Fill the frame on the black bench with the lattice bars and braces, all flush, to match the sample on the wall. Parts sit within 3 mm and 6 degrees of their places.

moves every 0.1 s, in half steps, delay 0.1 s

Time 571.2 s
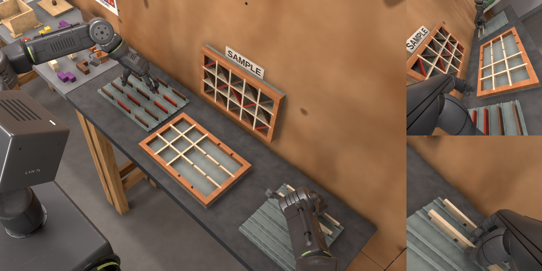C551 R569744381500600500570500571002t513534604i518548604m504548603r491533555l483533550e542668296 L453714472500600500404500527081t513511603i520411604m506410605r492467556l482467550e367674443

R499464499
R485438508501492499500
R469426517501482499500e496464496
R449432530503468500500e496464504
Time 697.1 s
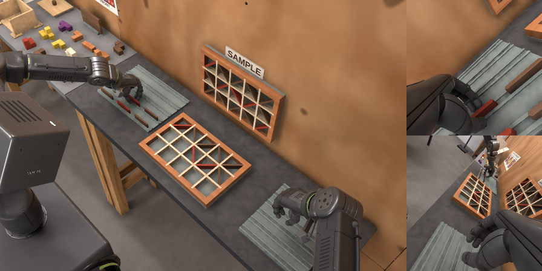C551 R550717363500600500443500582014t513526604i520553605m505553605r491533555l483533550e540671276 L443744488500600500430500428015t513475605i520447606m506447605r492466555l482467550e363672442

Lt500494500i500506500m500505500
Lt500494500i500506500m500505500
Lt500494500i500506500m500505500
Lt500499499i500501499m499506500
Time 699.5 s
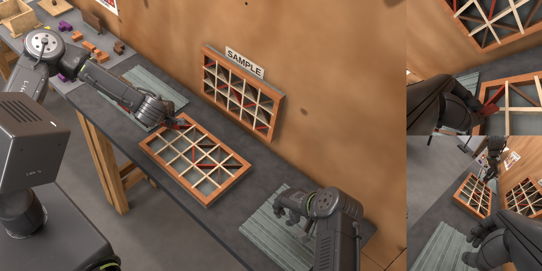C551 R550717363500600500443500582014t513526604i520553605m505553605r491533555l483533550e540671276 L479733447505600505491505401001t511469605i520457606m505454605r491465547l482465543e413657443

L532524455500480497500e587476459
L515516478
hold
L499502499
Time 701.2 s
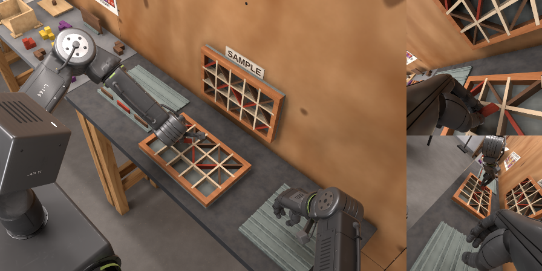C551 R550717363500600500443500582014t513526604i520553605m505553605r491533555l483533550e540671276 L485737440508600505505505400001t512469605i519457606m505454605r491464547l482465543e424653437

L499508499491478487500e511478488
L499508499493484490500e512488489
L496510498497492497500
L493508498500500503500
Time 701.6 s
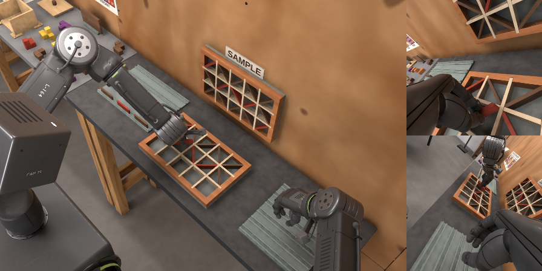C551 R550717363500600500443500582014t513526604i520553605m505553605r491533555l483533550e540671276 L486739440513599503515501401001t512469605i519457606m505454605r491464547l482465543e426651436

L490506498500502508500
L490504498499502511500
L492502500501500513500
L496502501499498511500
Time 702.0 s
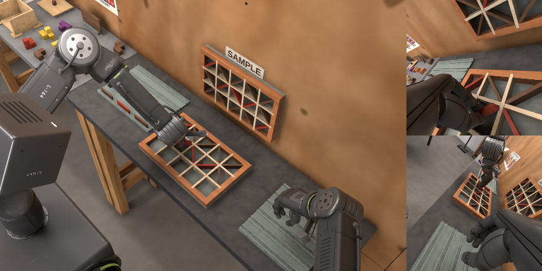C551 R550717363500600500443500582014t513526604i520553605m505553605r491533555l483533550e540671276 L485740440508600502515501401001t512469605i519457606m505454605r491464547l482465543e427651435

L496502501500494508500
L496502501500490506500e516500491
L494500503500488503500
L496500501500494503500e516488485
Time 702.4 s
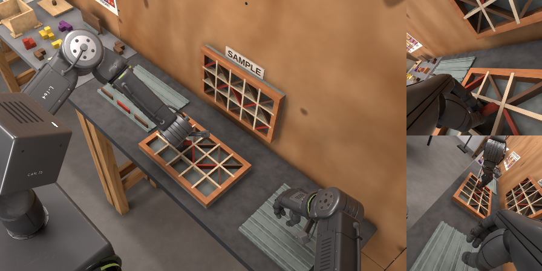C551 R550717363500600500443500582014t513526604i520553605m505553605r491533555l483533550e540671276 L485740440504600502519502402001t513469605i519457606m505454605r491464547l482465543e429651434

L499500499501502501500e516488485
L499500496501510501500e509486489
L499500496501512501500
L500502497499506501500
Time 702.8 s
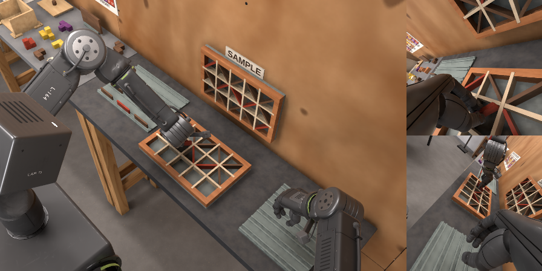C551 R550717363500600500443500582014t513526604i520553605m505553605r491533555l483533550e540671276 L485740440503600503517502401001t513469605i519457606m505454605r491464547l482465543e431649432

L501506499499500501500
L500510500499496501500
L499514499
L497516500
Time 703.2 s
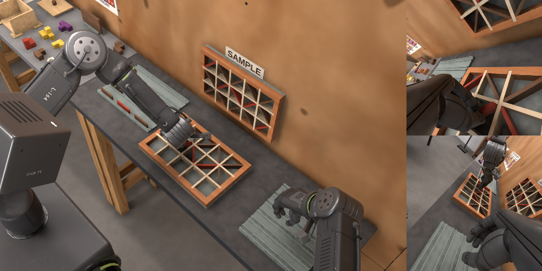C551 R550717363500600500443500582014t513526604i520553605m505553605r491533555l483533550e540671276 L485741440502600502516502401001t513469605i519456606m505454605r491464547l482465543e432650432

L497516500
L497512500
hold
hold
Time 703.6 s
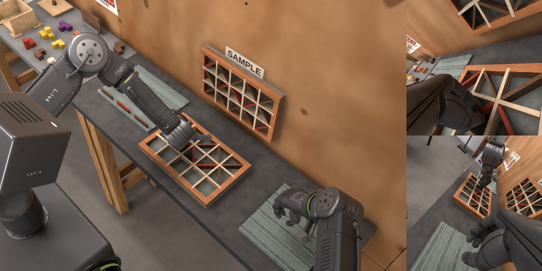C551 R550717363500600500443500582014t513526604i520553605m505553605r491533555l483533550e540671276 L485743439502600502516502401001t513469605i519456606m505454605r491464547l482465543e432651432

Lt503484494i499506497
hold
hold
L497500500500500500500
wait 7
Lt502488497i499503499m500504499
L497502500t501497499i500501500m500501500
L496504501t500501500i500499500m500499500
L496506501i500499500m500498499
Lt500502500i500498501m500497500
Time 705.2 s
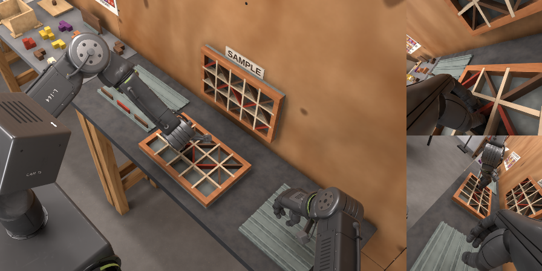C551 R550717363500600500443500582014t513526604i520553605m505553605r491533555l483533550e540671276 L485744440502600503516503401003t512470605i520456606m506454605r491464547l482465543e433652432

Lt500502500i500496501m500496501
Lt500506500i499492500m500491501r500500501l500500501
L496504501t500504500i499491499m500489501r500501503l500501503
Lt500502499i500493499m500488501
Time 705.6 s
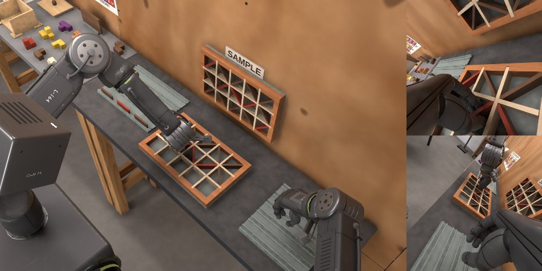C551 R550717363500600500443500582014t513526604i520553605m505553605r491533555l483533550e540671276 L485744439502600503516503401010t512474605i519451607m505453603r491464547l482465543e433652432

L496502504499498499500i501497499m499487502r500502505l500501504
Lm499487503r500500503
L494500505m499486504r500500503
L494494505t501500501i500501500m500485504r500500502l501500501
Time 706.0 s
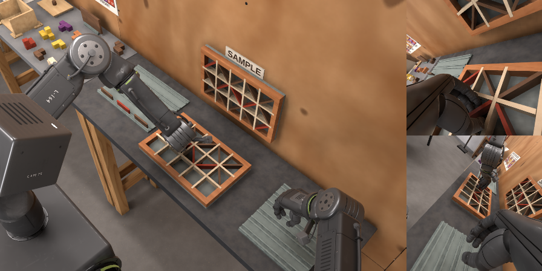C551 R550717363500600500443500582014t513526604i520553605m505553605r491533555l483533550e540671276 L486744439502600503517502401013t512474604i520446605m505450603r491466552l482467548e433652432

L493478507m500484504l501500501
L486464515500504500500m500484504r500500502l500500501
L470460538500512500500m500487503l500500501
L451460565500522500500m499491502r500500501l500500501e423466528
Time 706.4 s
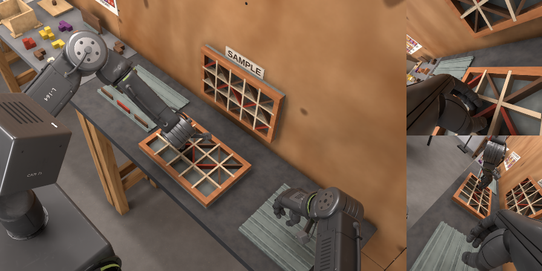C551 R550717363500600500443500582014t513526604i520553605m505553605r491533555l483533550e540671276 L485740440502600503516502401018t513474605i520447605m505441606r492466555l482467549e431650432

L434472588499532501500m500502500e391486546
L425482602499538501500m500511499e365516559
L423492609499540501500m501512498e345548564
L421496613500540500500e337566555
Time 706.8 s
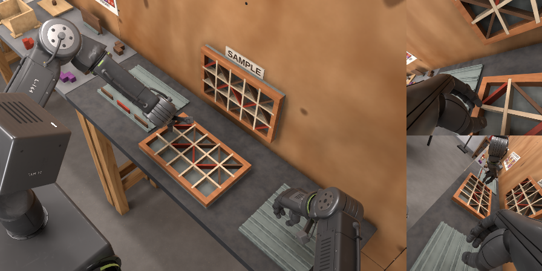C551 R550717363500600500443500582014t513526604i520553605m505553605r491533555l483533550e540671276 L473736456502600501495501400017t513474605i520447605m505443606r492466555l482467550e409649441

L422498610500542500500e339576539
L420498609500542500500e346578523
L419498607501542501500e359578508
L418498609503540500500e378572496
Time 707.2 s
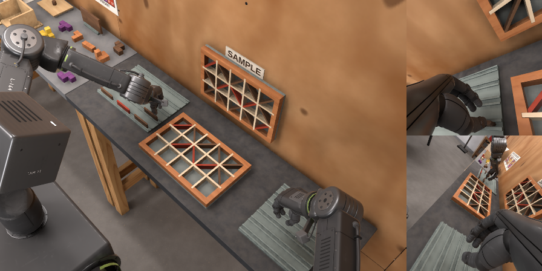C551 R550717363500600500443500582014t513526604i520553605m505553605r491533555l483533550e540671276 L461736474501600500472500404015t513474605i520447605m506446605r492466555l482467550e384661446

L417498612503540500500e399558489
L420498612501540499500e423536486
L422498613500540500500
L423500612500540500500
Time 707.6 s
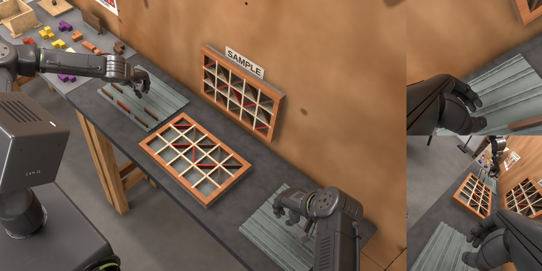C551 R550717363500600500443500582014t513526604i520553605m505553605r491533555l483533550e540671276 L450736489501600500454500411015t513474605i520447605m506446605r492466555l482467550e371668445

L425504608500540500500
L429508598503536500500
L445516576503528500500
L462520553504520499500
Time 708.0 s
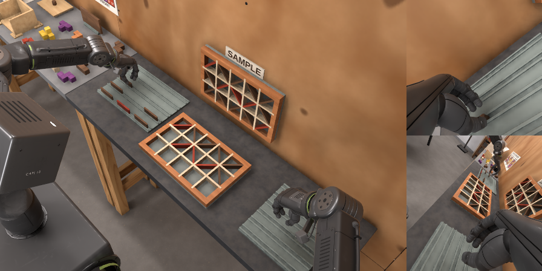C551 R550717363500600500443500582014t513526604i520553605m505553605r491533555l483533550e540671276 L438737507500600499436499423015t513474605i520447605m506446605r492466555l482467550e367670443

L477518528
hold
L496502501
hold
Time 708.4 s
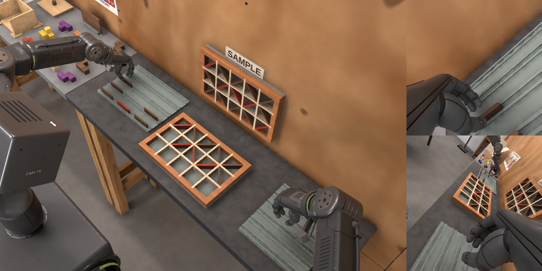C551 R550717363500600500443500582014t513526604i520553605m505553605r491533555l483533550e540671276 L434740512501600500431501428015t513474605i520447605m506446605r492466555l482467550e368673444

hold
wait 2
L502498496
hold
L500498494
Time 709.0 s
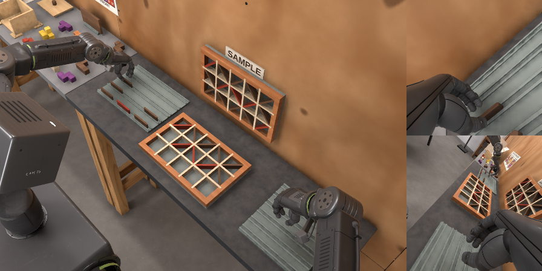C551 R550717363500600500443500582014t513526604i520553605m505553605r491533555l483533550e540671276 L434740512501600500431501428015t513474605i520447605m506446605r492466555l482467550e368673444

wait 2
L500498497
hold
L500500497
L499508499499502501500
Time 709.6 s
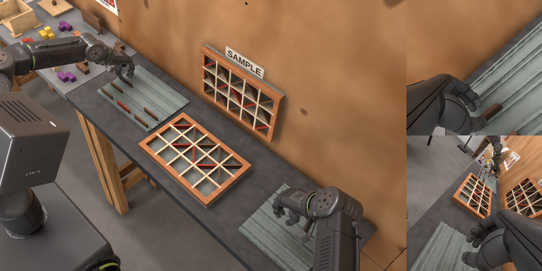C551 R550717363500600500443500582014t513526604i520553605m505553605r491533555l483533550e540671276 L434740511501600500431501428015t513474605i520447605m506446605r492466555l482467550e368673444

L499516499
L497520500
L499520499
hold
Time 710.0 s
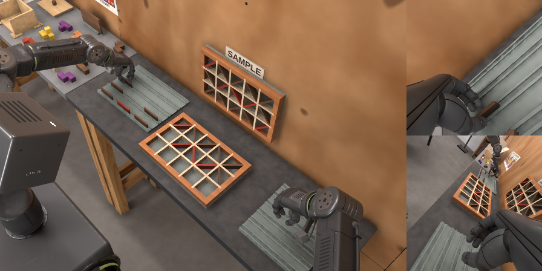C551 R550717363500600500443500582014t513526604i520553605m505553605r491533555l483533550e540671276 L434743512500600499430499428015t513474605i520447605m506446605r492466555l482467550e369674444

L499506499
hold
hold
hold
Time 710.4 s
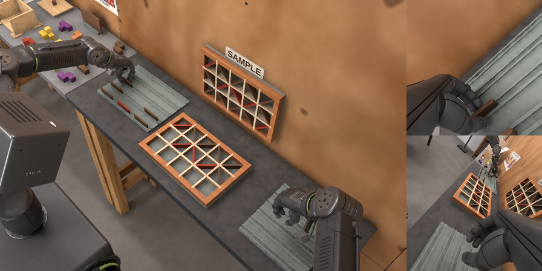C551 R550717363500600500443500582014t513526604i520553605m505553605r491533555l483533550e540671276 L434744512500600499430500428015t513474605i520447605m506446605r492466555l482467550e369674444

Lt500495500i500503500m500504500
Lt500494500i500505500m500505500
Lt500494500i500505500m500505500
Lt500494500i500506500m500505500
Lt500498499i500506500m500505500
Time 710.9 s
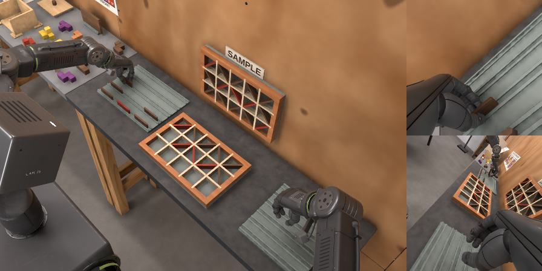C551 R550717363500600500443500582014t513526604i520553605m505553605r491533555l483533550e540671276 L434744512500600499430500428005t513469605i520452606m506452606r492466555l482467550e369674444

Lt500497499i500504500m500502500
Lt500491497i499503498m499503498
Lt501485495i498504497m499505496r500500498l501500498
L497498497t502482494i498506497m499507496
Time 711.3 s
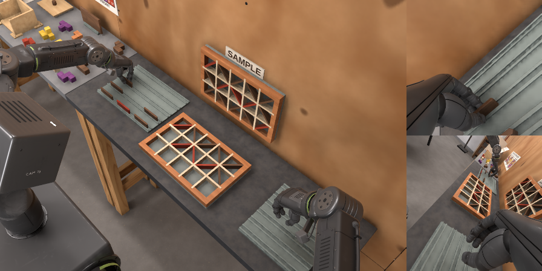C551 R550717363500600500443500582014t513526604i520553605m505553605r491533555l483533550e540671276 L434744512500600499430500428004t512469605i520454606m505452606r492466555l482467550e369674444

Lt502484494r500500498
Lr500500498l500500498
L500496497i499507497r500500498
L499492499r500500498l500500498
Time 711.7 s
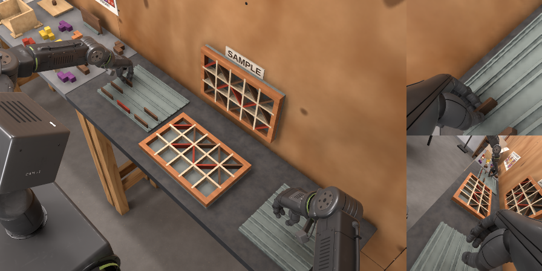C551 R550717363500600500443500582014t513526604i520553605m505553605r491533555l483533550e540671276 L434744512500600499430500428001t513467605i520453606m505453605r492466552l482467547e369674444

L497478497
L499460493500502500500r500500498l500499498e495482497
L511442474500508500500
L525436450500516500500
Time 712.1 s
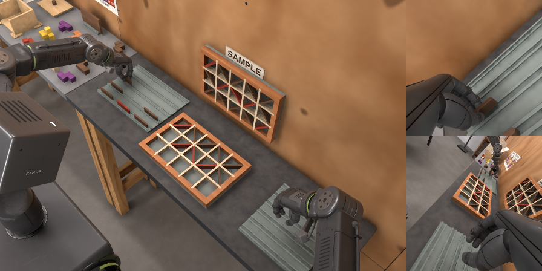C551 R550717363500600500443500582014t513526604i520553605m505553605r491533555l483533550e540671276 L434740511500600499430500429001t513467605i520453605m505453605r492466550l482466545e368674444

L545448422499526499500r500499498l500499498
L559466401497534497500
L571482388497540497500
L577492382499542496500e503494500
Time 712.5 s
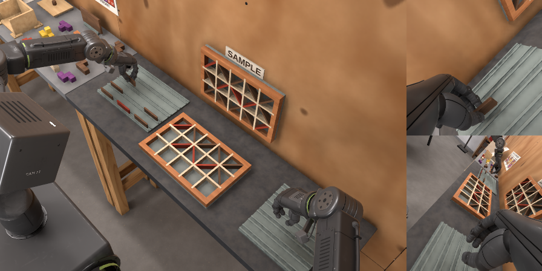C551 R550717363500600500443500582014t513526604i520553605m505553605r491533555l483533550e540671276 L443732497501600499419500441001t513467605i520453605m505453605r492465548l482465543e364670442

L576498381497542494500t502486495r500499499e511492503
L576498381496542496500
L572500382496542496500
L572498382496544496500
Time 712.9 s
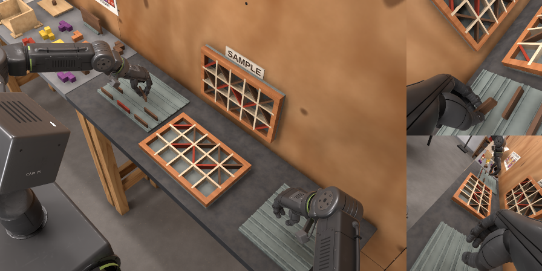C551 R550717363500600500443500582014t513526604i520553605m505553605r491533555l483533550e540671276 L454732481503600498409502459001t513467605i520453605m505453605r492464547l482465543e365669443

L573498381496542496500
L576500378496542496500
L576506381496540496500e556494514
L568514390496538496500e557496513
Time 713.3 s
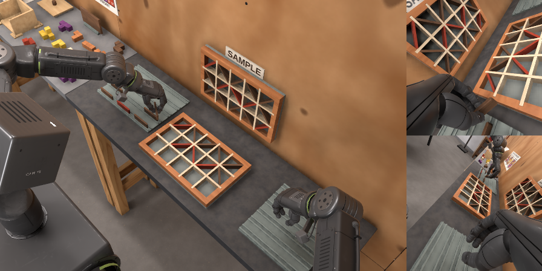C551 R550717363500600500443500582014t513526604i520553605m505553605r491533555l483533550e540671276 L466732462504600496402503481001t513467605i520453605m505453605r492464547l482465543e370669444

L551526414497530497500
L534530440497522497500
L517522466
hold
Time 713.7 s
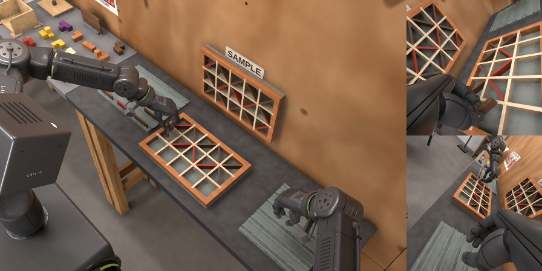C551 R550717363500600500443500582014t513526604i520553605m505553605r491533555l483533550e540671276 L475736449504600494400504497001t513467605i520453605m505453605r492464547l482465543e379669446

L500504494
hold
hold
hold
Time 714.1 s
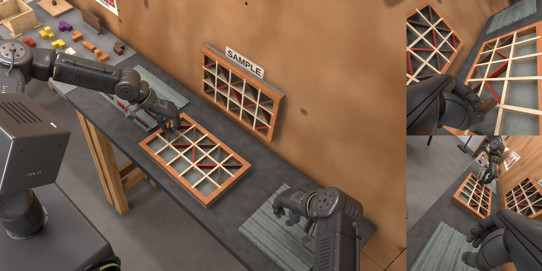C551 R550717363500600500443500582014t513526604i520553605m505553605r491533555l483533550e540671276 L475737448505600493400505499001t513467605i520453605m505453605r492464547l482465543e380670447

L499498499
hold
L497498500
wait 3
L499506501497500500500
L497512503496502498500
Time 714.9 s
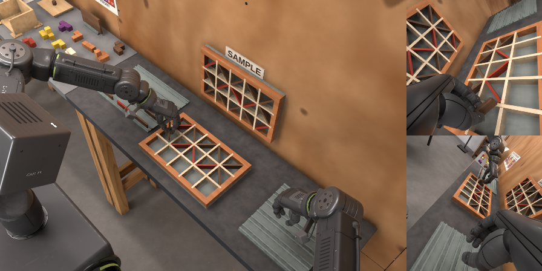C551 R550717363500600500443500582014t513526604i520553605m505553605r491533555l483533550e540671276 L475737448505600493400505498001t513467605i520453605m505453605r492464547l482465543e380670447

L497514503496504498500
L496514501499504499500
L496510504504504499500
L497506505509504498500
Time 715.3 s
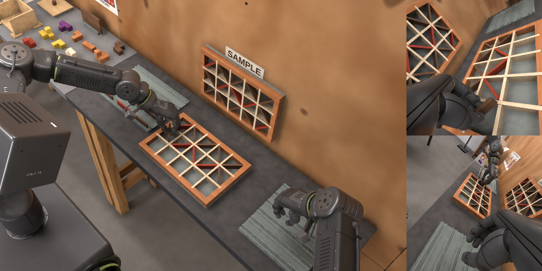C551 R550717363500600500443500582014t513526604i520553605m505553605r491533555l483533550e540671276 L475739449505600492400505500001t513467605i520453605m505453605r492464547l482465543e380672447

L497504505513502499500
L499504501513500499500
L499502501511496501500
L501502501507492499500
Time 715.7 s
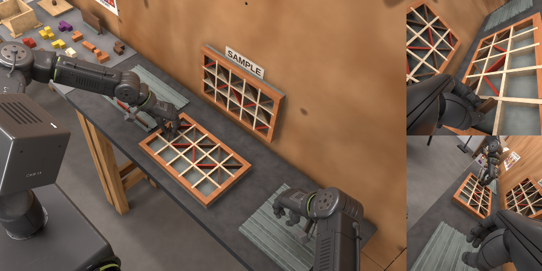C551 R550717363500600500443500582014t513526604i520553605m505553605r491533555l483533550e540671276 L475740450506600498400506501001t513467605i520453605m505453605r492464547l482465543e380671447

L501500501504490499500t501486495i498508497
L501500501503488500500
L500500500503494500500e508490500
L496500498503502500500
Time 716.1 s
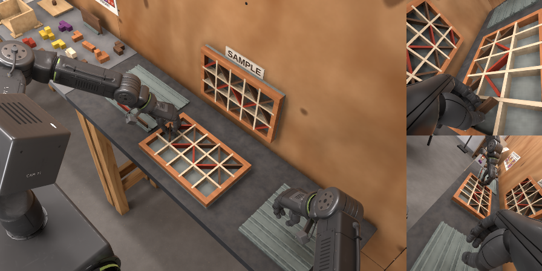C551 R550717363500600500443500582014t513526604i520553605m505553605r491533555l483533550e540671276 L476740450506600501400506496001t514467605i520453605m505453605r492464547l482465543e380670447

L496500498503510500500
L493502498503512500500
L495504497501506499500
L496506496501500499500t499486495
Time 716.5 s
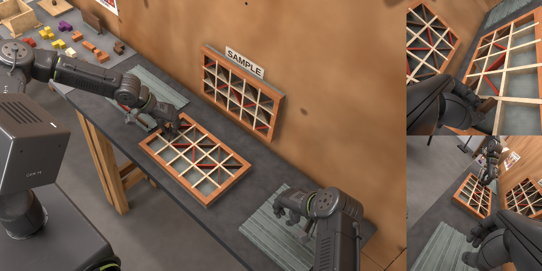C551 R550717363500600500443500582014t513526604i520553605m505553605r491533555l483533550e540671276 L475740449506600502400506501001t513467605i520453605m505453605r492464547l482465543e380670447

L497510497500496500500
L499514499
L499518499
L497518497
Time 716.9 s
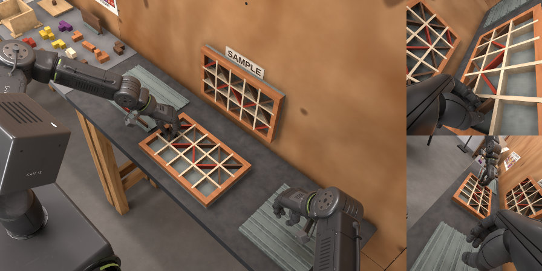C551 R550717363500600500443500582014t513526604i520553605m505553605r491533555l483533550e540671276 L475743449506600502400506500001t512467605i520454605m505453605r492464547l482465543e381671447

hold
hold
hold
L497502500
hold
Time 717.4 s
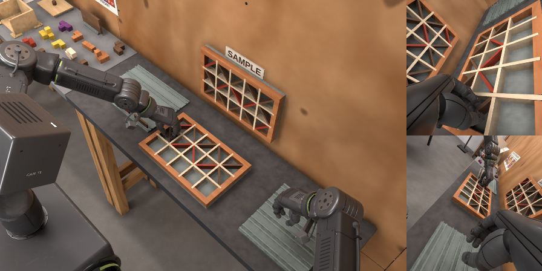C551 R550717363500600500443500582014t513526604i520553605m505553605r491533555l483533550e540671276 L475744449506600502400506500001t512467605i520453605m505453605r492464547l482465543e381671447

hold
Lt501489496i499506498m500505498
Lt500496499i500502499m500502499
Lt500501500i500499500m500499500
Lt500501500
Lt500502500i500499500m500498500
Lt500502500i500498500m500497500
Lt500506500i500495500m500494500r500500501l500500501
Li500495500m500492501l500501503
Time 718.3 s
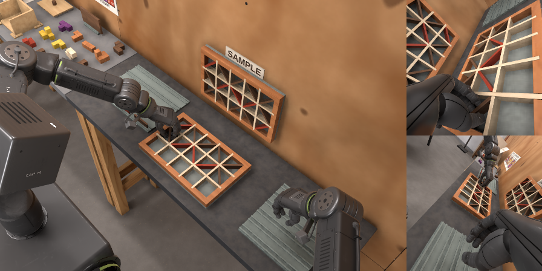C551 R550717363500600500443500582014t513526604i520553605m505553605r491533555l483533550e540671276 L475744449506600502400506500008t512471605i520449606m506451604r492464547l482465543e381671447

Li500497500m499491501r500502505
Lm499491501r500501503l501502504
L503498500m499491502l500500503
L503496500m500490502r500500502
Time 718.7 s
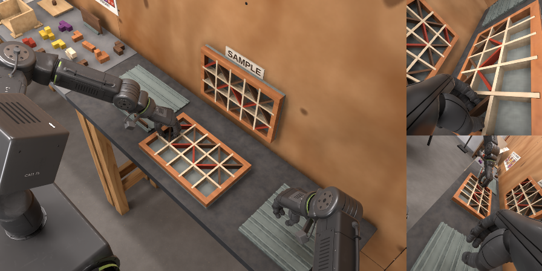C551 R549717363500600500443500582014t513526604i520553605m505553605r491533555l483533550e540671276 L474744449506600502400506500014t512474605i520446606m505449604r492466551l482467547e381671447

L503490500l500500501
L503476500m500489503l500500501
L500462503500498500500r500500502
L484454515501488501500m499493502l500500501
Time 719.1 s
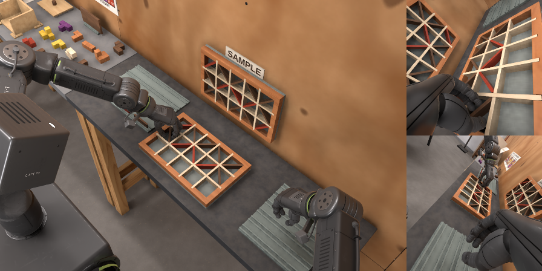C551 R550717363500600500443500582014t513526604i520553605m505553605r491533555l483533550e540671276 L475742449506600502400506500018t513474605i520446606m505442606r492466553l482466548e381671447

L461452532501476501500m500499500r500501502l501501502
L439462546500464503500m500505499e440486487
L426474555497458503500m501508499r500500501
L420488561497454503500
